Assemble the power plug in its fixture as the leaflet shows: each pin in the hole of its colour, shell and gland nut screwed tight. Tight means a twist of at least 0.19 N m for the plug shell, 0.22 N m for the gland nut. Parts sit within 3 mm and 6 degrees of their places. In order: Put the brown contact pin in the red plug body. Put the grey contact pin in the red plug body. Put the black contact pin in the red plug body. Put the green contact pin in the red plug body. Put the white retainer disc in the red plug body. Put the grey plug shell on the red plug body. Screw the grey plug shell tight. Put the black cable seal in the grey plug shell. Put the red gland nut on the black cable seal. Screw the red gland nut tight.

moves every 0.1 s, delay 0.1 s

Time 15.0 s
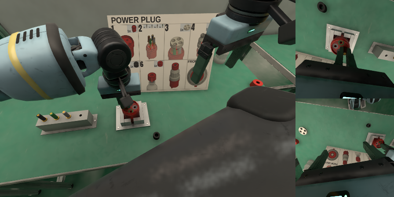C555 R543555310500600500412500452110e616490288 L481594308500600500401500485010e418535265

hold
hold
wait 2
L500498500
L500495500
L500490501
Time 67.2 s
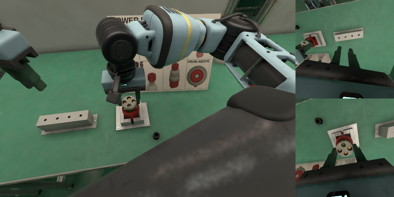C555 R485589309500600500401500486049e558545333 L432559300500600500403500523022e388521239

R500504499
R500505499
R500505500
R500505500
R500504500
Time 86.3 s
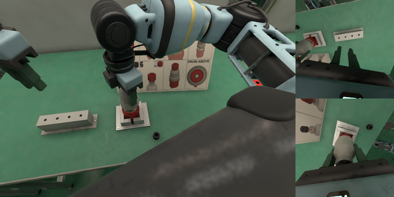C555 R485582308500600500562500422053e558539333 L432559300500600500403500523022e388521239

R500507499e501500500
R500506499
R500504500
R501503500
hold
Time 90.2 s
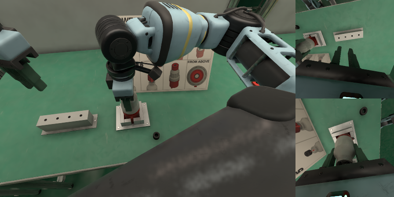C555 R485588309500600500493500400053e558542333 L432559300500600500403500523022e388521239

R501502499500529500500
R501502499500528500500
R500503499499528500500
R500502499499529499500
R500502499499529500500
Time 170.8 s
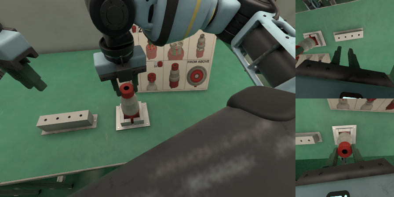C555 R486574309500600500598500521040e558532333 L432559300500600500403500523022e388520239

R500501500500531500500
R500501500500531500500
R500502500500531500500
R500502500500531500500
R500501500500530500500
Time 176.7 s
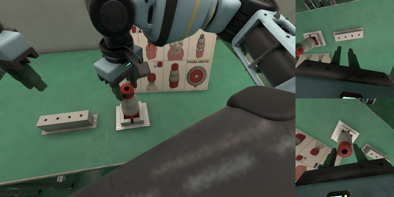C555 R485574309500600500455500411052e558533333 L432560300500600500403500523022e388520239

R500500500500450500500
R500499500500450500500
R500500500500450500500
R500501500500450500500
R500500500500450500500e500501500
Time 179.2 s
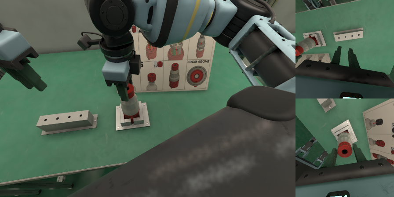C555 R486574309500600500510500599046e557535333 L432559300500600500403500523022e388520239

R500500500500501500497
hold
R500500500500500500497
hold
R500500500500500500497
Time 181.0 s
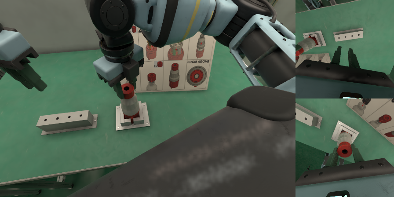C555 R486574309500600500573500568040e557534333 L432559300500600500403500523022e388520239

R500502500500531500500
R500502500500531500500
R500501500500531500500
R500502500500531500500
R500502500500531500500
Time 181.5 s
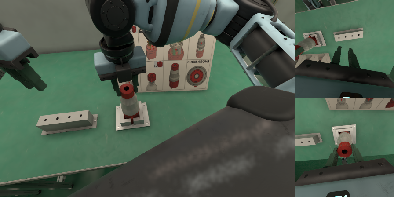C555 R486574309500600500599500517040e558534333 L432559300500600500403500523022e388520239

R499502500500530500500
R499502500500531500500
R500502500500531500500
R500502500500530500500
R499501500500530500500
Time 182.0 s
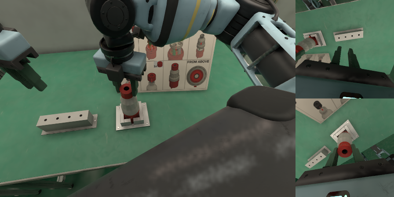C555 R486574309500600500592500462040e558533333 L432559300500600500403500523022e388520239

R499501500500531500500
R499502500500531500500
R500502500500530500500
R500501500500530500500
R500501500500531500500
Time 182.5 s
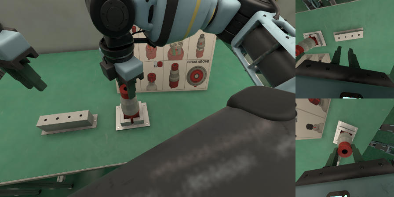C555 R485574309500600500557500418040e558532333 L432559300500600500403500523022e388520239

R500502500500531500500
R499502500500530500500
R499502500500530500500
R499501500500531500500
R500502500500531500500
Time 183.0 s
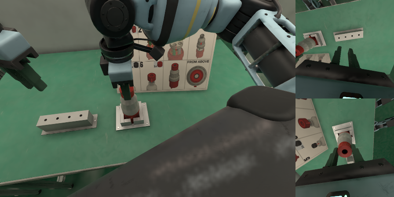C555 R485574309500600500504500400040e558531333 L432559300500600500403500523022e388520239

R500502500500530500500
R500501501500530500500
R499501501500530500500
R499501500500530500500
R500502500500530500500
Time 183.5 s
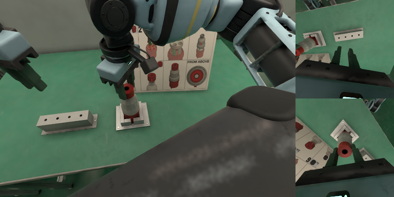C555 R485574309500600500444500417040e558531332 L432559300500600500403500523022e388520239

R500502500500530500500
R500501500500530500500
R500501500500531500500
R500501500500530500500
R500502501500530500500
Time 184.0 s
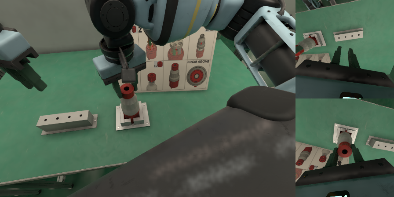C555 R485574309500600500411500455040e558530332 L432559300500600500403500523022e388520239

R500502501500530500500
R500501501500531500500
R500501500500531500500
R500502500500530500500
R500502500500530500500
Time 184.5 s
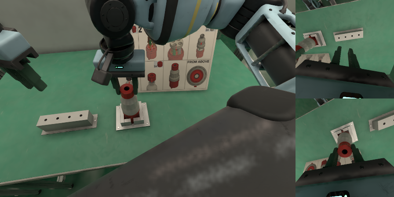C555 R485574309500600500401500510040e558529332 L432559300500600500403500523022e388520239

R500501501500530500500
R500501501500528500500
R500501500500523500500
R500502500500516500500
R500502500500508500500
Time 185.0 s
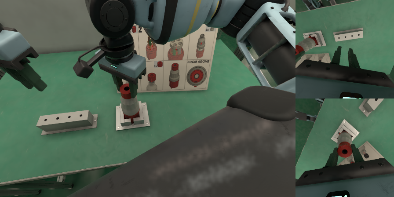C555 R485574309500600500418500558040e558528332 L432559300500600500403500523022e388520239

hold
hold
R500500500500500500500
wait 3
R500500500500500500512
hold
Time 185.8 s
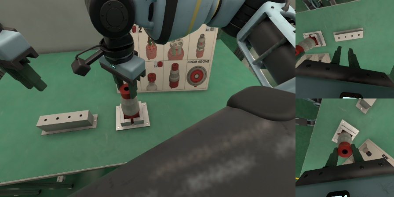C555 R485574309500600500420500560043e558528332 L432559300500600500403500523022e388520239

hold
hold
R500500500500498500500
R500501500500489500500
R500501500500478500500
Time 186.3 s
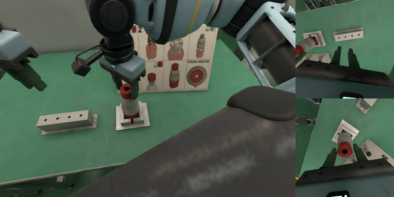C555 R485575309500600500414500550052e558528332 L432559300500600500403500523022e388520239

R500501500500465500500
R500500501500455500500
R500500500500451500500e498504500
R500500500500450500500
R499500500500450500500
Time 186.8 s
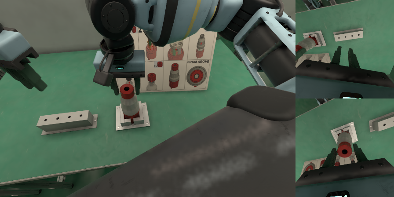C555 R485575309500600500405500469052e558531333 L432560300500600500403500523022e388520239

R500501500500450499500
R500500500500450500500e498503500
R500500500500450500500
R500499500500450500500
R500499500500450500500
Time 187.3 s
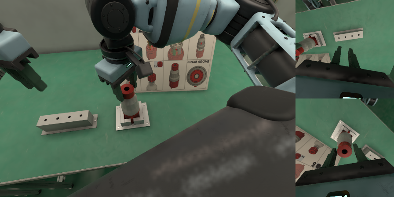C555 R485575309500600500460500408052e557534333 L432559300500600500403500523022e388520239

R500500500500450500500e499503500
R500501500500450500500
R500500500500450500500
R500500500500450500500
R500500500500450500500e502495500
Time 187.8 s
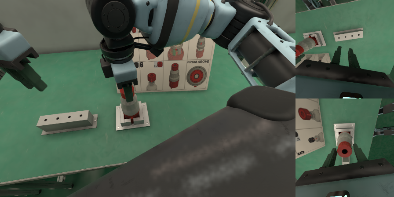C555 R485575308500600500558500419052e557537333 L432560300500600500403500523022e388520239

R500500500500450500500e501488499
R500499500501450500500
R500499500500450500500
R500500500500450500500e499502500
R500500500500450500500
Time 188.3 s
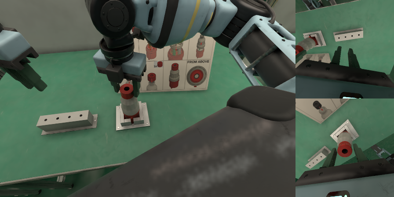C555 R486574308500600500600500498052e557535333 L432559300500600500403500523022e388520239

R500500500500450500500
R500500500500450500500e499502500
R500500500500450500500e501490499
R500500500500450500500
R500499500500451501500
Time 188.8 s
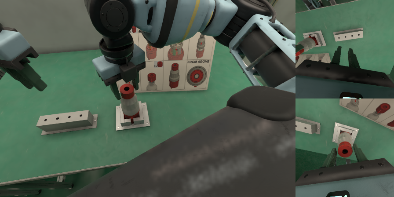C555 R486574309500600500568500574052e557534333 L432559300500600500403500523022e388520239

R500501500500452500500e501504501
R500500501500460500500
R500499500500471500500
R500499500500485500500
R500500500500495500500
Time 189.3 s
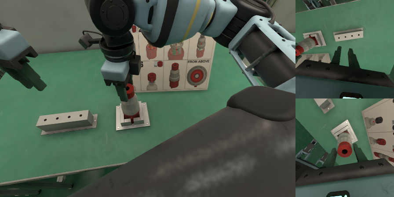C555 R486574309500600500512500599052e557535333 L432559300500600500403500523022e388520239

hold
R500500500500500500497
R500500500500500500496
R500500500500500500497
hold
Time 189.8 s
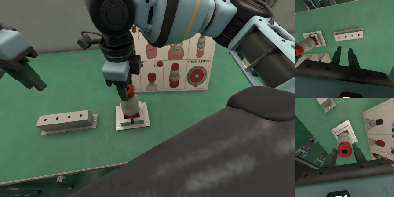C555 R486574309500600500511500599046e557535333 L432559300500600500403500523022e388520239

R500501500500500500497
hold
R500500500500500500497
hold
R500500500500500500497
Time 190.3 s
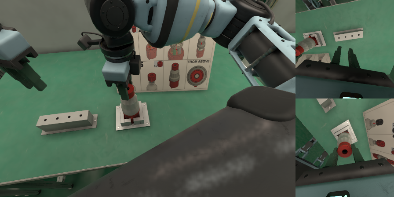C555 R486574309500600500511500599040e557535333 L432559300500600500403500523022e388520239

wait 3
R500500500500504500500
R500501500500510500500
R500501500500517500500
R500502500500524500500
R500502500500529500500
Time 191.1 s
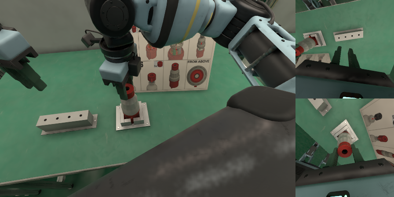C555 R486574309500600500534500594040e557535333 L432559300500600500403500523022e388520239

R500502500500531500500
R500502500500531500500
R500502500500531500500
R500501500500531500500
R500501500500530500500
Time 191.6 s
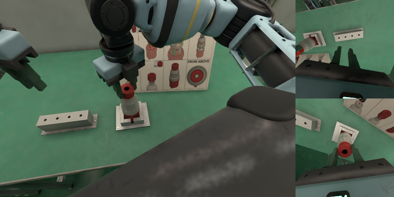C555 R486574309500600500580500561040e557535333 L432559300500600500403500523022e388520239

R499501500500530500500
R499502500500530500500
R499502500500531500500
R500501500500531500500
R500501500500531500500
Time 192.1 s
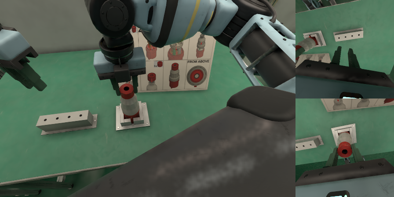C555 R486574309500600500600500508040e557534333 L432559300500600500403500523022e388520239

R499502499500530501500
R499502499500530501500
R499501500500530500500
R499501500500531500500
R500502500500531500500
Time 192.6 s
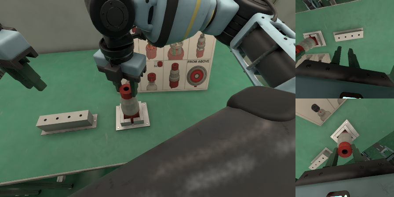C555 R485574308500600500588500453040e557533333 L432559300500600500403500523022e388520239

R500502500500530500500
R500501500500530500500
R499501500500531500500
R499502500500531500500
R500501500500530500500
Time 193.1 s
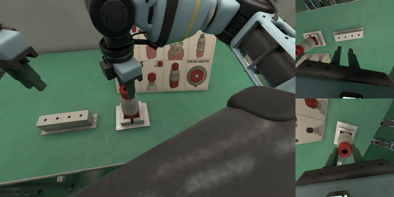C555 R485574308500600500549500413040e557533333 L432559300500600500403500523022e388520239

R500501500500530500500
R500501500500530500500
R499502500500530500500
R499502500500530500500
R499501500500531500500
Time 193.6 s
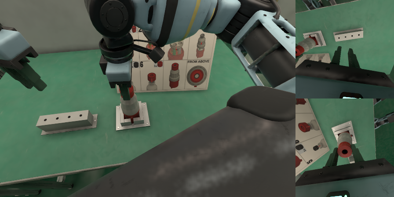C555 R485574309500600501495501400040e557532333 L432559300500600500403500523022e388520239

R500501500500531501500
R500502500500530501500
R500501500500530500500
R499501500500530500500
R499502500500531500500
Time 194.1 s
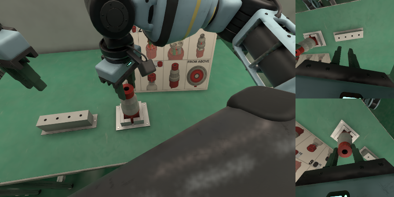C555 R485574309500600501442501419040e558531332 L432559300500600500403500523022e388520239

R499501500500531500500
R499501501500530500500
R500501501500530501500
R500502500500530501500
R500500500500499500500
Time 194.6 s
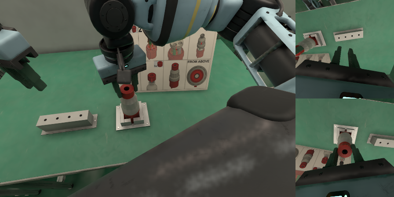C555 R485574309500600500407500462040e558530332 L432559300500600500403500523022e388520239

hold
R500500501500493500496
R500500500500499500508
hold
R500500500500499500506
R500500501500500500500
hold
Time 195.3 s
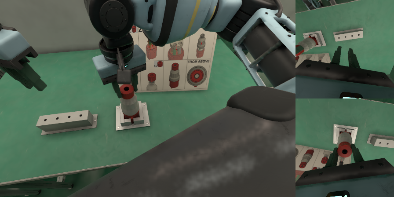C555 R485574309500600500412501452040e558531332 L432559300500600500403500523022e388520239

R500500500500501500500
R500500500500502500500
R500500500500502500500
R500500500500502500500
R500500500500503500500
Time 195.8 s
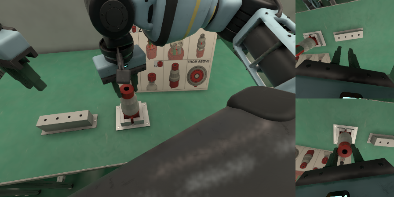C555 R485574309500600500411501454040e558531332 L432559300500600500403500523022e388520239

R500500500500503500500
R500500500500503500500
hold
R500500500500502500500
R500500500500503500500
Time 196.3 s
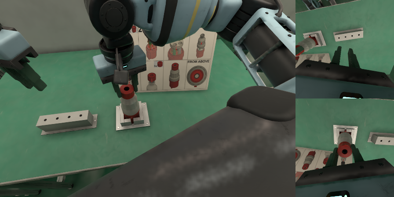C555 R485574309501600500410501457040e558531332 L432559300500600500403500523022e388520239

R500500500500503500500
R500500501500503500500
R500500501500503500500
hold
R499500500500502500500
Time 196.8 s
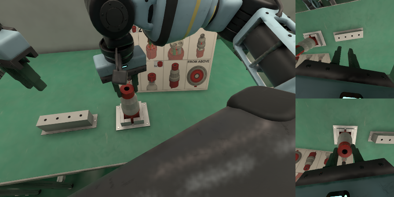C555 R485574309501600500408501461040e558531332 L432559300500600500403500523022e388520239

hold
hold
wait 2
R500500500500502500500
hold
R500500500500502500500
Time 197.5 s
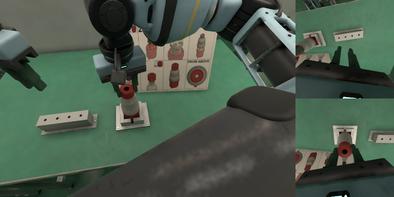C555 R485574309501600500407501462040e558531332 L432559300500600500403500523022e388520239

R500500500500503500500
R500500501500503500500
R500500501500503500500
hold
R500500501500502500500
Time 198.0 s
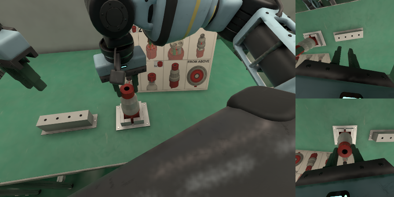C555 R485574309501600500406501465040e558531332 L432559300500600500403500523022e388520239

hold
hold
R500500500500502500517
hold
hold
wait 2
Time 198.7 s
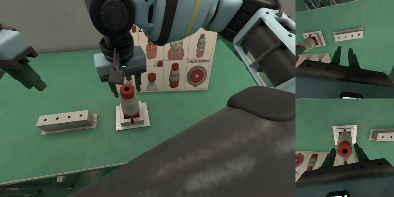C555 R485574309501600500406501467057e558531332 L432559300500600500403500523022e388520239

hold
R500496500
R500491500 L500500500500500500511
R500482500500499500503
R501474500500499500512e499483497 L500500500500500500518
R505468501
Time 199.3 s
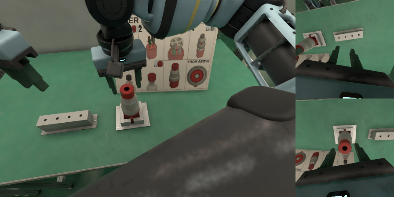C555 R486565309500600500406501466069e558527332 L432559300500600500403500523044e388520239

R511466502500500500510e510477496 L500500500500500500510e500500499
R523475504500498500500e522484497 Le500500499
R534484506500496500509e534491497 L500500500500500500511
R540492507500496500500e541493495
R542496507500496500510e544496493 L501500500500500500511
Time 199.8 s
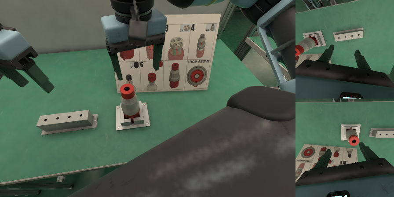C555 R499555311500600500408500462088e572519330 L432559300500600500403500523066e388520239

R542497507500496499500e543500492
R541496507500495499510 L500499500500500500511
R541497507500495499500
R539497507500496500500 L500501500500500500511
R534498506500497500500 L500500500
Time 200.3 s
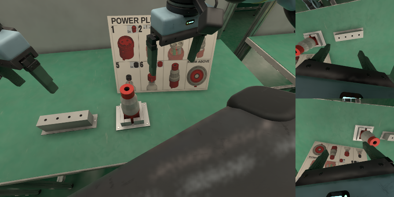C555 R521554315500600501411500454108e594522324 L432559300500600500403500523099e388520239

R528498505500497499500 L500500500500500500511
R519499504500498499500
R511500503 L499500500
R505500501
hold
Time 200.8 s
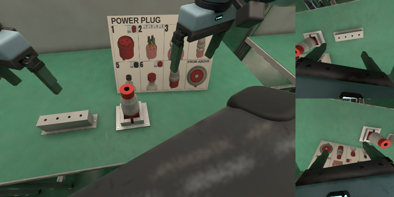C555 R531553317501600501413501451108e603525321 L432559300500600500403500523110e388520239

hold
R500500500
hold
hold
hold
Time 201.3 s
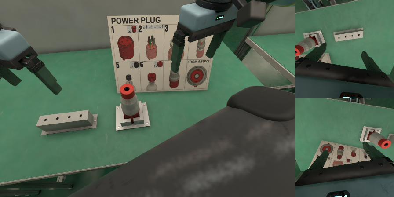C555 R531553317501600501413501452108e603524321 L432559300500600500403500523110e388520239

hold
hold
hold
hold
hold
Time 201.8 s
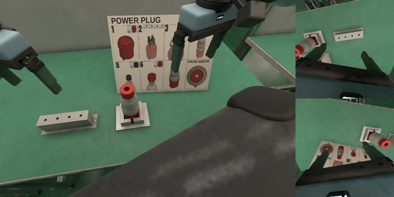C555 R531553317501600501413501452108e603524321 L432559300500600500403500523110e388520239

done
